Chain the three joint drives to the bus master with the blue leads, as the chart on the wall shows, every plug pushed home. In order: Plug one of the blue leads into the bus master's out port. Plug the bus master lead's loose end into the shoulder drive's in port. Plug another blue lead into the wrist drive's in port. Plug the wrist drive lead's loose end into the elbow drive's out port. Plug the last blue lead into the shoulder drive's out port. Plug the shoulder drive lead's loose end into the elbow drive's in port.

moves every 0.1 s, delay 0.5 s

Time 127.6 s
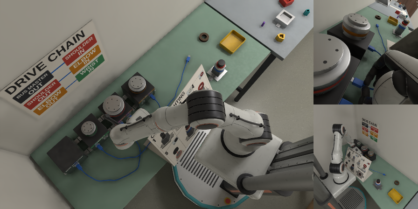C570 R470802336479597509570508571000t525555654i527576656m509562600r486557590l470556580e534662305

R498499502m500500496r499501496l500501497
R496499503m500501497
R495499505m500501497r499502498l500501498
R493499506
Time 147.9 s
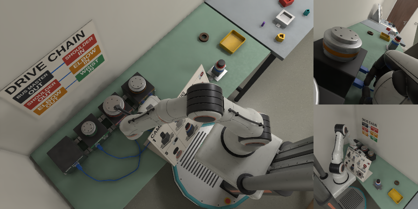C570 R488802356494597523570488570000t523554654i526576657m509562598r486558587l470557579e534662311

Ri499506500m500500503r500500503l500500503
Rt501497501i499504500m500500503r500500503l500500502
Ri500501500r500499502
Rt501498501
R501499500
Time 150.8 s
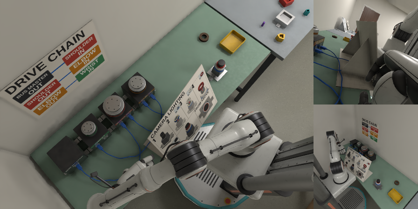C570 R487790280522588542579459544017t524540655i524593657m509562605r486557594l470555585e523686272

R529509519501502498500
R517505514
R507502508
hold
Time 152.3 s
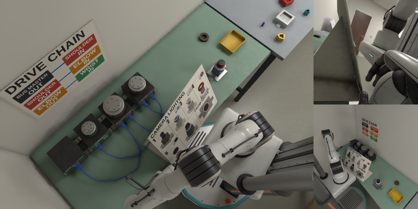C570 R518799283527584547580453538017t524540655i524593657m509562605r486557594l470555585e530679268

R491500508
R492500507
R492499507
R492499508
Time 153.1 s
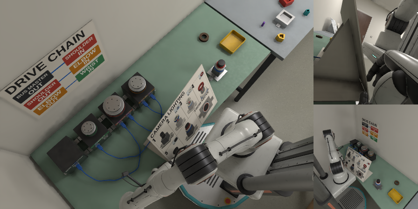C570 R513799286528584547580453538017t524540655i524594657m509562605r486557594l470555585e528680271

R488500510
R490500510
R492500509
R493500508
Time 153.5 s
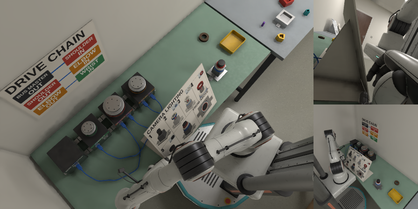C570 R508799290528584547580453538017t524540655i524594657m509562605r486557594l470555585e525682273

R495500505
R498500502
R499500501
R500500501i500499499
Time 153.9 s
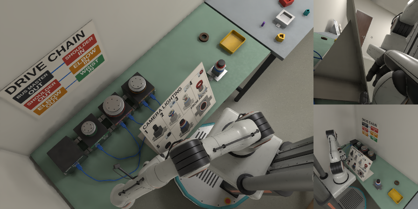C570 R504799294528584547580453538017t524540655i524594657m509562605r486557594l470555585e523683275

Ri500498499
hold
R501499499
R503496489
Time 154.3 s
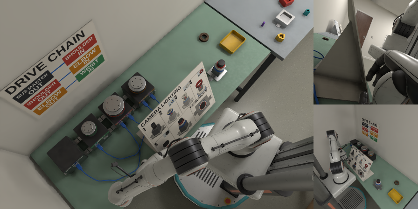C570 R502799295527584547580453538017t524540655i524594656m509562605r486557594l470555585e523684276

R503492478i500499500
R492485470498498504500i500500501
R480480467495495509500t500497500i499503501
R470478467493492512500t500491501i499509501
R465480470493489514500t495487510i497514511
R460484479493486515500t496487517i498512518
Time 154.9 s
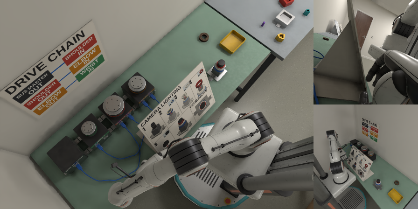C570 R502798292527584547580453538016t524540655i524593656m509562605r486557594l470555585e524683274

R458487488493484515500t499489517
R459490496493483515500i500503507
R461493501494483515500t502497504i500503502
R467495505494485512500t500499501
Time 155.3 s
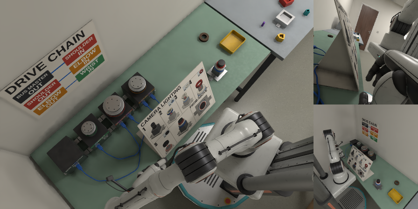C570 R491791278511590543581467548025t523534656i523599658m509562605r486557594l470555585e530678270

R473496507495487510500
R484498506497492506500t500502499
Rt500500499
hold
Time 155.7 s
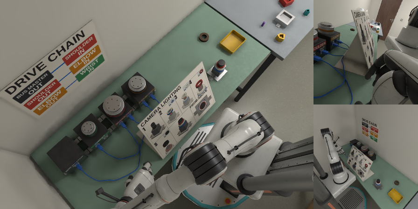C570 R472786273483593533573489568044t522521675i521610676m509562605r486557594l470555585e535671271

Rt500499500
hold
hold
hold
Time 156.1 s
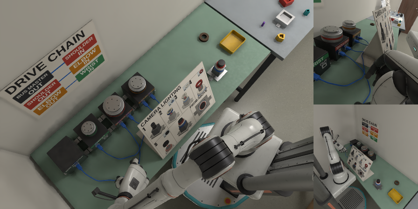C570 R461785274468591525562501578044t521521675i521612676m509562605r486557594l470555585e537668273

hold
hold
hold
hold
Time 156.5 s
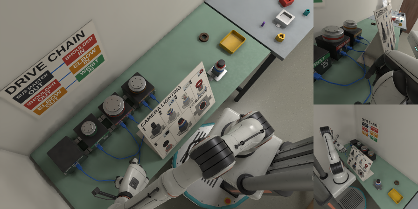C570 R461785274468591525562501579045t521520675i521612676m509562605r486557594l470555585e537668273

hold
hold
hold
hold
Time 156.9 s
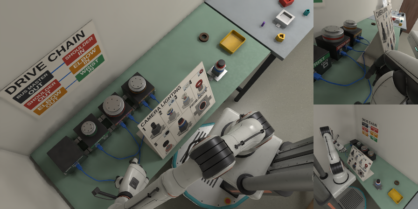C570 R461785274468591525562501579045t522520675i521612676m509562605r486557594l470555585e537668273

done
